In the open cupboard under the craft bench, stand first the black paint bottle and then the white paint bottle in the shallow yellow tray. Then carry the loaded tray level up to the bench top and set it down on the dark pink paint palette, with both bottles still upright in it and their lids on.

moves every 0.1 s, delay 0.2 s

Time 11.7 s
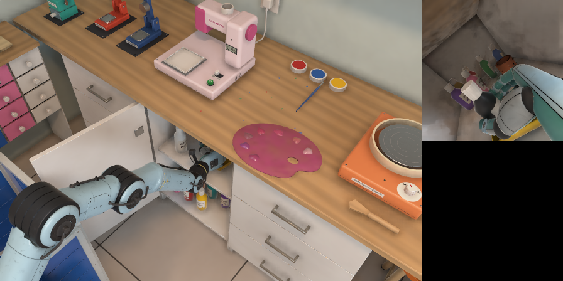C549 R501818528481530594598500520048t518521648i525587649m505587649r485584645l467582630e439727406

R502497492t500492500i500509500m500509500r500512500l500513500
R502495484t500491500i500510500m500510500r500513500l501514500
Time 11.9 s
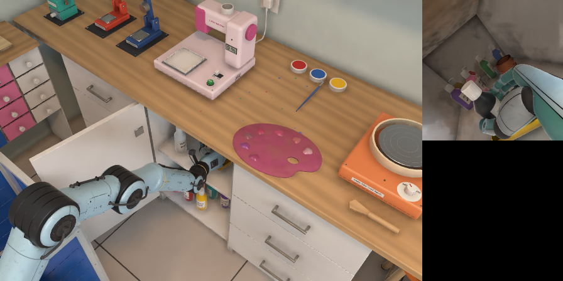C549 R501818528481529594598500520050t517521648i525588649m505588649r485586645l467583630e440727406

R501493473i500508500m500508500r500509500l500513500
R496492463498500500500m500505500
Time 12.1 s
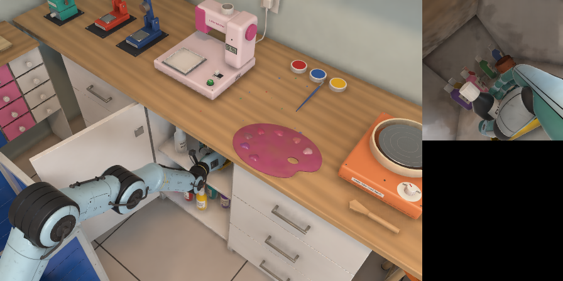C549 R501818527481529594598500520060t518516648i525594649m505593649r485593645l467591630e440726405

R484491460492502499500l500504499
R472489461487504498500
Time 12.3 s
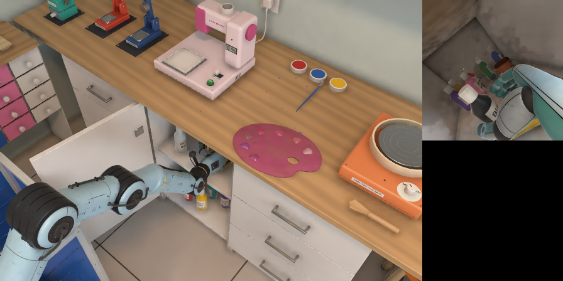C549 R501817524481529594598500520071t517511648i525600649m505600649r485601645l467601631e440724404

R460490464482505498500
R452491467480505498500
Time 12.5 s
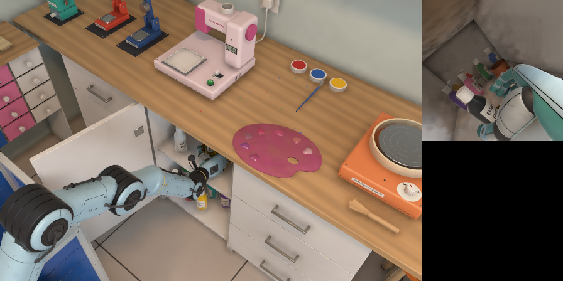C549 R500816517482532593598500519074t517510648i525601649m505602649r485602645l467604630e439719400

R448490473479505498500
R447490479479506498500
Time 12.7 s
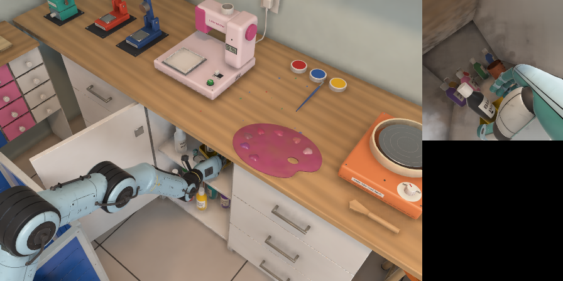C549 R495815511485540591599501516074t517510648i525602649m505602649r485602645l467605630e435711398

R449489489479506498500
R453489498479506498500
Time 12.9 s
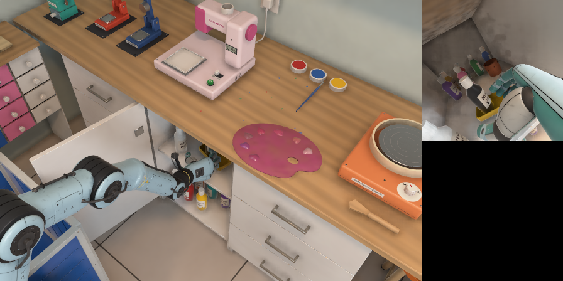C549 R488814506489550586599501512074t517510648i525602649m505602649r485602645l467605630e429702396

R461489508481505499500
R469490513483504499500
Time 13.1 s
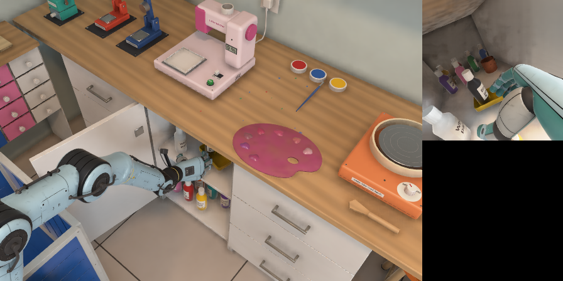C549 R480812503493559581600500508074t517510648i525602649m505602649r485602645l467605630e423694396

R480493512
hold
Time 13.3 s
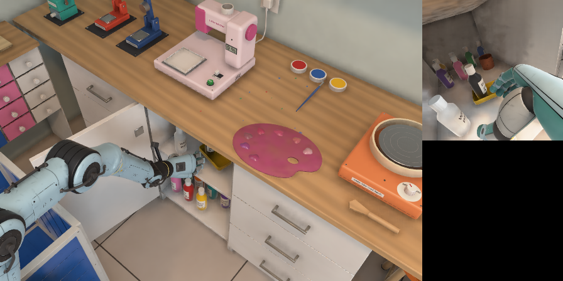C549 R474811503497567574600500505074t517510648i525602649m505602649r485602645l467605630e418688398

hold
hold
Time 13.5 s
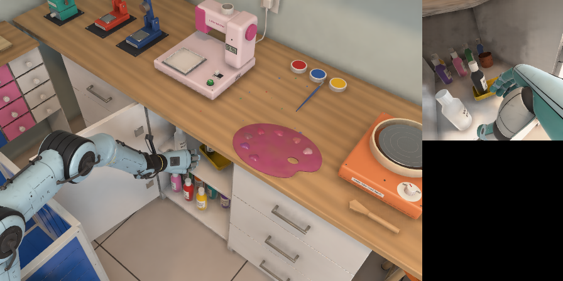C549 R470810505498572569600500503074t517510648i525602649m505602649r485602645l467605630e416684402

hold
hold
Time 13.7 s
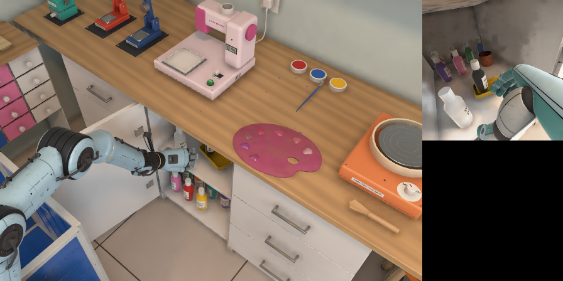C549 R469810506499574567600500503074t517510648i525602649m505602649r485602645l467605630e415683403

R499503506504500501500
R499507512509500501500
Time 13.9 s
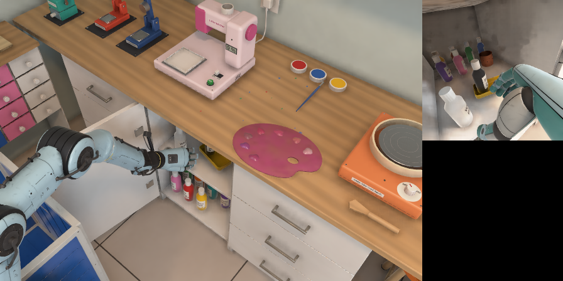C549 R469810506498574567600500503074t517510648i525602649m505602649r485602645l467605630e415683403

R499512519514500500500
R499515523517500500500
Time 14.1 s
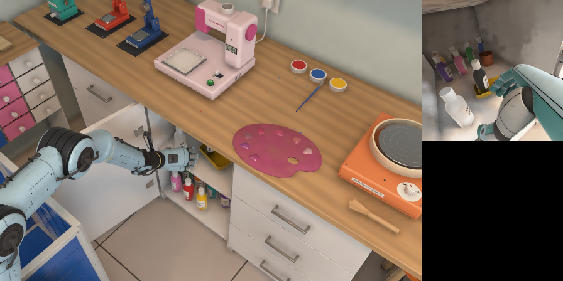C549 R469810507498573569600500503074t517510648i525602649m505602649r485602645l467605630e415684403

R498516525520500500500
R498516527521500500500
